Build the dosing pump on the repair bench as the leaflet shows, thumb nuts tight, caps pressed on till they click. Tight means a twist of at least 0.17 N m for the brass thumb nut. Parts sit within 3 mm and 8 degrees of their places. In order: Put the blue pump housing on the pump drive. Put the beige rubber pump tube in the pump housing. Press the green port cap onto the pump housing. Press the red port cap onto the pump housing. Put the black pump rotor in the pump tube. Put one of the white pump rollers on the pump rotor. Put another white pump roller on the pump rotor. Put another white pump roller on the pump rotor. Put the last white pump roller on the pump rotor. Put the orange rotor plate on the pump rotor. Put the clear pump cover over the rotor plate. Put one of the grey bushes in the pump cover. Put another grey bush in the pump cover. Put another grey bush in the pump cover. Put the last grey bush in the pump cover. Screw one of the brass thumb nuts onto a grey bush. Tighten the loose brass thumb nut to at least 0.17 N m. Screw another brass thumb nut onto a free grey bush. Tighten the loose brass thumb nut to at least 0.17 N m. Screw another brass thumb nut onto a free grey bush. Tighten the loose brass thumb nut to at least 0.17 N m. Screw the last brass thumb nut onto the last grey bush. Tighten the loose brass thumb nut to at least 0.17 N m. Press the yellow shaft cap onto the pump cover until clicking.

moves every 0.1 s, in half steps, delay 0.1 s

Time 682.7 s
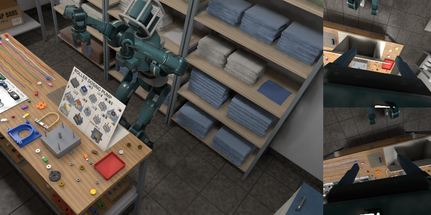C547 R415758597500600500575499434110e390737658 L484749535500600500575500434110e550728541

hold
R500496500 L500496500
R500488500e500488500 L500488500e500488500
R500474500e500474500 L500474500e500474500
R500462500e500462500 L500462500e500462500
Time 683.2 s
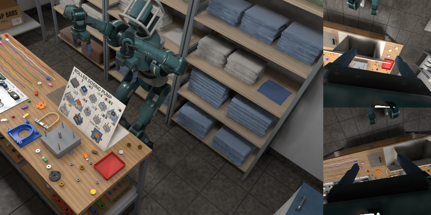C547 R415755597500600500575499434110e390734658 L484746535500600500575500434110e550725541

R500452500e502456498 L500452500e498456502
R500450500e502454498 L500450500e498454502
R500450500e502454498 L500450500e498454502
R500456500e500456500 L500456500e500456500
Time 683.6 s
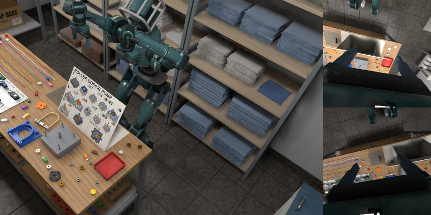C547 R415744597500600500575499434110e390725658 L484736535500600500575500434110e549716541

R500458500e500456500 L500458500e500456500
R500458500e500458500 L500458500e500458500
R500460500e500458500 L500460500e500460500
R500460500e500458500 L500460500e500460500
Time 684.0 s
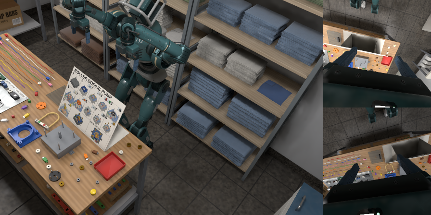C547 R415736597500600500575499434110e390716658 L484727535500600500575500434110e549707541

R500458500e500458500 L500460500e500460500
R500458500e500460500 L500458500e500458500
R500460500e498460500 L500460500e500458500
R500458500e500458500 L500458500e500458500
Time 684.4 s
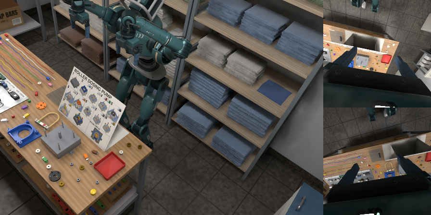C547 R415727597500600500575499434110e390707658 L484718535500600500575500434110e549698541

R500460500e500458500 L500460500e500460498
R500460500e500458500 L500458500e500458500
R500464500e498460502 L500462500e502460498
R500472500e496464501 L500470500e504462497
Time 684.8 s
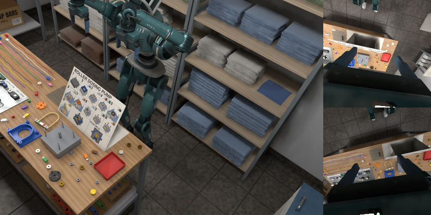C547 R415718597500600500575499434110e390699658 L484709535500600500575500434110e549689541

R500484500e496480501 L500486500
hold
R500500500
L500498500
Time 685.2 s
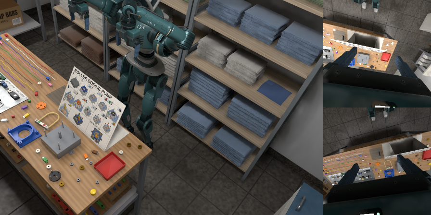C547 R415717597500600500575499434110e389696658 L484708535500600501575500434110e550687541

hold
hold
B500499502
B501498509
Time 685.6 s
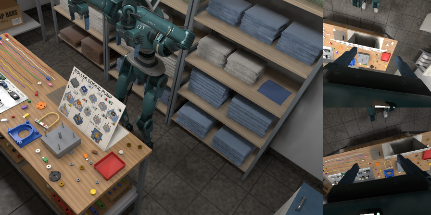C547 R415717597500600500575499434110e389696658 L484708535500600500576500434110e550687541

B502496518
B503493528
B504490537
B505488546
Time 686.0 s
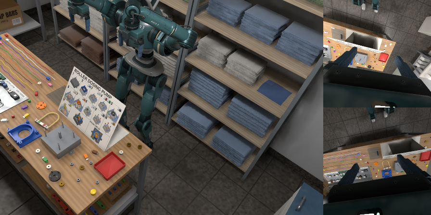C547 R416717591500600500580500439110e386696650 L490708535500600500580500440110e555687545

B506487553
B507485560
B507483566
B508482572
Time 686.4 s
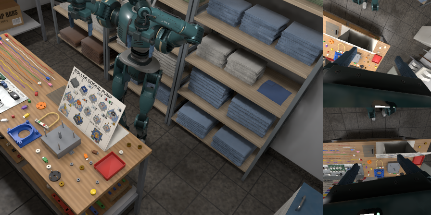C547 R421717579500600500589500454110e381696632 L503708535500600501589500455110e566687557

B509481577
B510480581
B510480583
B510480585
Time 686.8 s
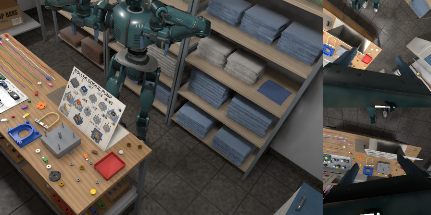C547 R430717563500600500597500476110e380696606 L520708540500600501597500477110e576687576

B510479585
B510479585
B509479583
B509480580
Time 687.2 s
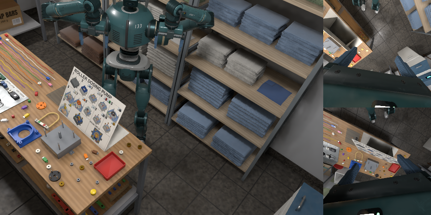C547 R444717550500600500600500500110e385696578 L537708549500600500600500501110e583687597

B509481577
B509482572
B507484567
B506485560
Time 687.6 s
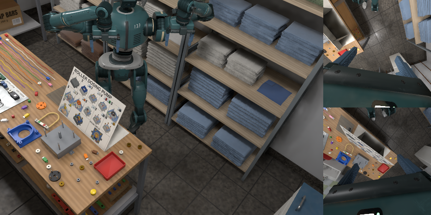C547 R458717541500600500598500521110e394696556 L549708560500600500597500522110e584687617

B506487553
B505489545
B504491537
B503493528
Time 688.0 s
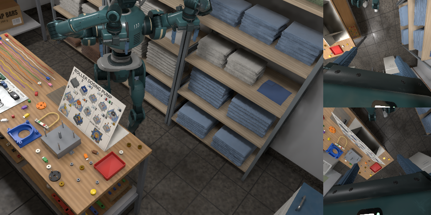C547 R469717537500600500594500534110e403696544 L556708568500600500594500535110e582687629

B502495518
B501498509
hold
hold
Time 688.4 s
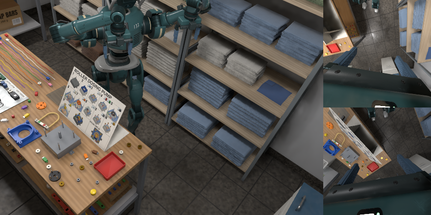C547 R471717536501600500593499538110e405696540 L557708570500600500592500539110e582687633

hold
hold
R473508490500504500500e469496508
R446522481500508500500e435492520
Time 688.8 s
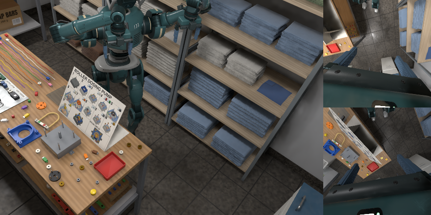C547 R470717536500600500593500537110e403696541 L557708570500600500592500539110e582687632

R419542471500512500500e407494532
R407562468500516500500e398504537
R403572467500518500500e401526531
R405576467500520500500e410548523
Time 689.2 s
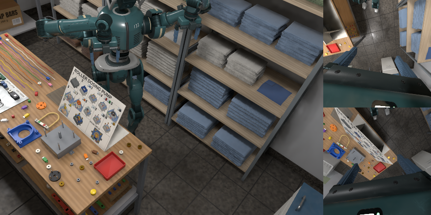C547 R452729530501600500596499527110e383697548 L557708571500600500592500539110e582687633

R405578467500522500500e419560522
R405578467500524502500e424562526
R405578467500526502500e429562531
R407578468500528502500
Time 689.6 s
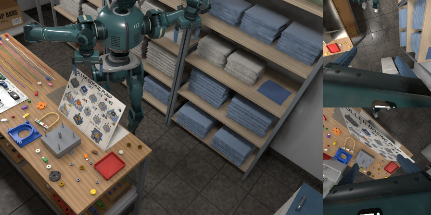C547 R432746523501600500600499510110e367710553 L557708570500600501592500539110e581687632

R407578468500528500500
R407578468500528500500
R407580468500528502500
R409580468498528502500
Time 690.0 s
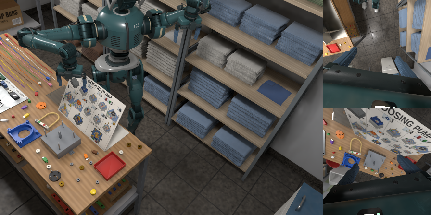C547 R413762516501600500599500489110e356723561 L557708570500600500592500539110e581687632

R409582468498528500500
R409580470500528500500
R409580470500530502500
R409582468500528502500
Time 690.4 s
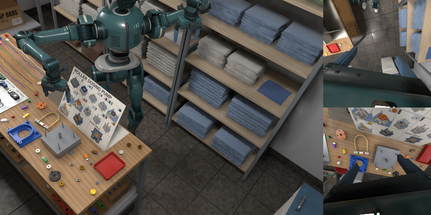C547 R394779510500600500595500469110e349732569 L557708570500600500592500539110e581687632

R409582468498528500500
R409582468498526500500
R411582468500526502500
R411584470500524502500
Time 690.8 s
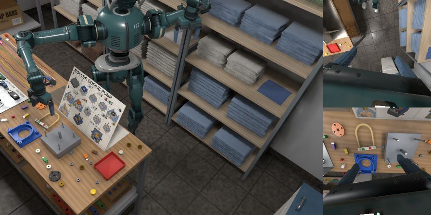C547 R375797504500600501587500451110e348735572 L557708571500600500592500539110e581687632

R413584468498524500500
R413584468498522500500
R415584469498520500500
R421584470500518500500
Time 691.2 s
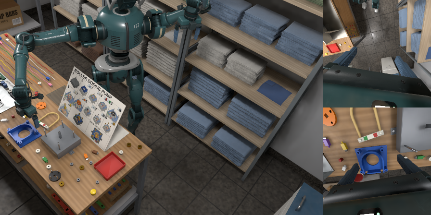C547 R356815498500600500578500437110e350735567 L557708571500600500592500539110e581687633

R437574474500512500500
R456560480498508500500
R479534489
R495510495
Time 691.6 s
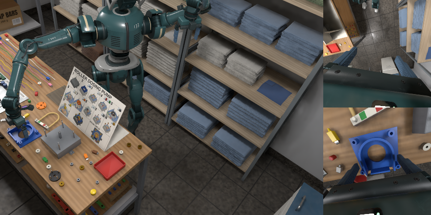C547 R345827494500600500573500432110e356738559 L557708570500600500592500539110e581687632

hold
hold
hold
hold
R502516500500502500500
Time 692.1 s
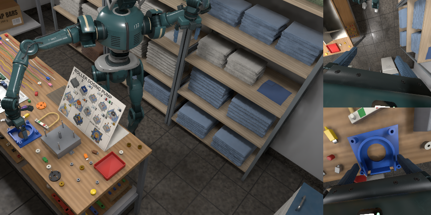C547 R346827494500600500573500432110e356738559 L557708570500600500592500539110e581687632

R504530503
R504534503
R500528500
R500516500
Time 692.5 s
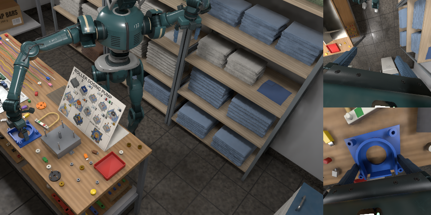C547 R346832494500600500573500431110e358740557 L557708570500600501592500539110e581687632

hold
hold
R500500500500500500484
R500500500
hold
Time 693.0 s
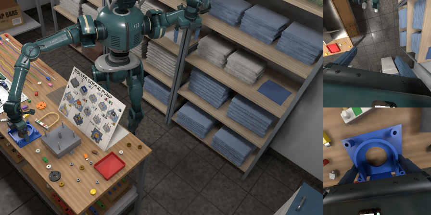C547 R346834494500600500573500432105e358741557 L557708570500600500592500539110e581687632

hold
hold
hold
R500464500
R504428499
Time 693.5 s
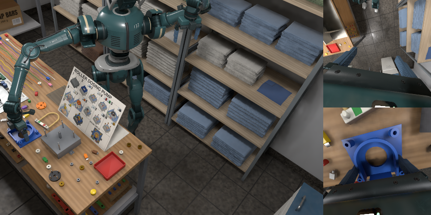C547 R346833494500600500573500432103e357740558 L557708570500600501592500539110e581687632

R515398496
R527388493500498500500
R544388490
R560396486500498500500
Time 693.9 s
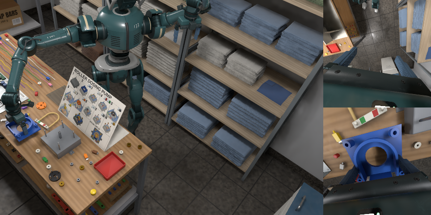C547 R350812493500600499573500432103e352735565 L557708571500600501592500539110e581687632

R581414482
R596432478502496500500
R608460476
R608486476500498500500e534482458
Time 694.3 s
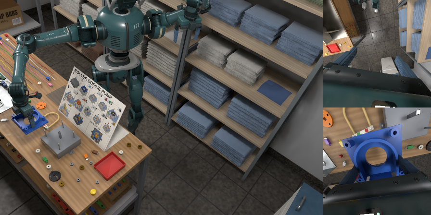C547 R367796489500600500575500433103e355732561 L557708571500600501592500539110e581687632

R585516481
R556530487
R527528495500498498500
hold
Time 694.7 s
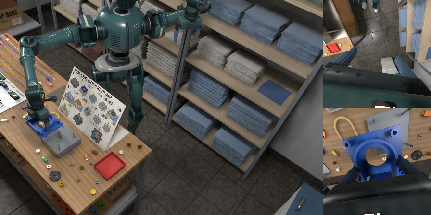C547 R383799485499600500575500434103e360731555 L557708570500600501592500539110e581687632

hold
hold
hold
R535504496
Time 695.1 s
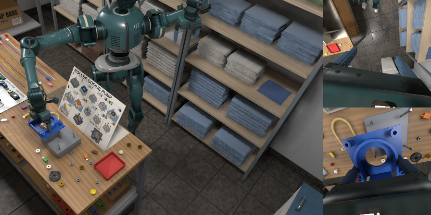C547 R383800485500600500575500434103e360731555 L557708570500600500592500539110e581687632

R570508493
R582516491500500500500
R568520491
R539516495
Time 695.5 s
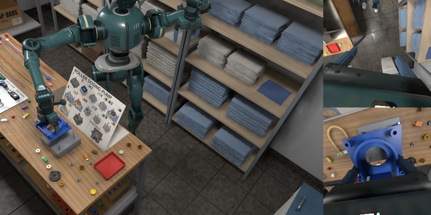C547 R396803484500600500575500434103e366731549 L557708570500600501592500539110e581687632

hold
hold
hold
hold
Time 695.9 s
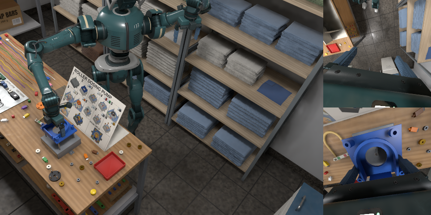C547 R399804483500600500575500434103e367731548 L557708570500600500592500539110e581687632

R500500500
R500502500
R500506500
R500510500
R500510500
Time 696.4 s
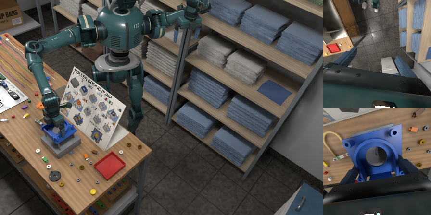C547 R399805483500600500575500434103e367732548 L557708570500600501592500539110e581687632

R500510500
R500512500
R500512500
R500510500
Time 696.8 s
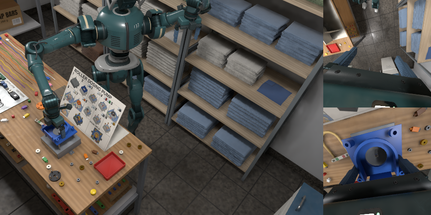C547 R399808483500600500575500434103e368732547 L557708570500600501592500539110e581687632

R500510500
R500510502
R500512500
R500512500
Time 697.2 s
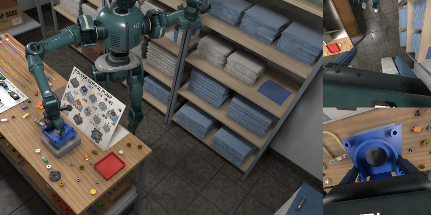C547 R399810483500600500575500434103e368733547 L557708570500600501592500539110e581687632

R500510500
R500510502
R500514502
R500498500
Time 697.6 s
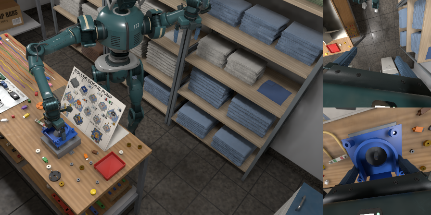C547 R399812483500600501575500434103e369734547 L557708571500600500592500539110e581687632

R500488500500500500500
hold
hold
hold
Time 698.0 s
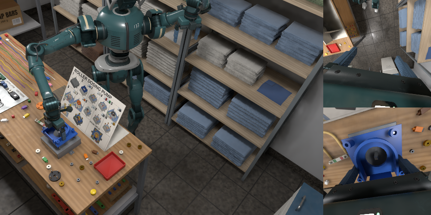C547 R399811483500600500575500434103e368734547 L557708570500600501592500539110e581687632

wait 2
R500500500
R500500500498500500500
hold
R502500500
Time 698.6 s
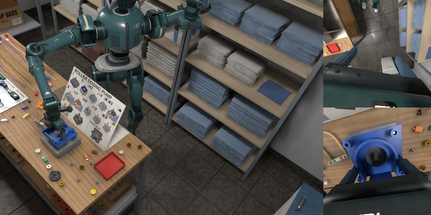C547 R399811483500600499575499434103e368734547 L557708570500600501592500539110e581687632

R504500501
R504500503
R499498504
hold
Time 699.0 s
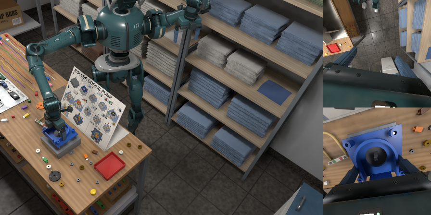C547 R399812483500600499575499434103e368734547 L557708570500600501592500539110e581687632

R497498504
R498500502
R498500500
hold
R500504500
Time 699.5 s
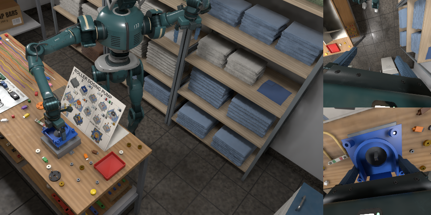C547 R399812483500600499575499434103e368734547 L557708570500600501592500539110e581687632

R500508500
R502512502
R502512502
R500510502
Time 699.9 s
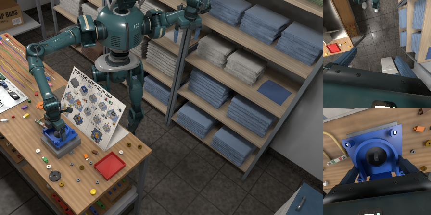C547 R399814483500600499575499434103e368734547 L557708570500600501592500539110e581687632

R500510500
R500510500
R500510500
R500510502
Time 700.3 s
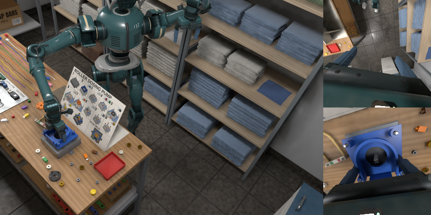C547 R399816483500600499575499434103e369735546 L557708570500600501592500539110e581687632

R500510502
R500510500
R500512500
R500510500
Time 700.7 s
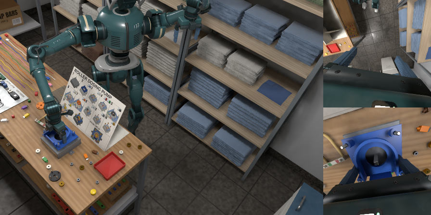C547 R399819483500600499575499434103e369736546 L557708570500600501592500539110e581687632

R500510502
R500510502
R500510502
hold
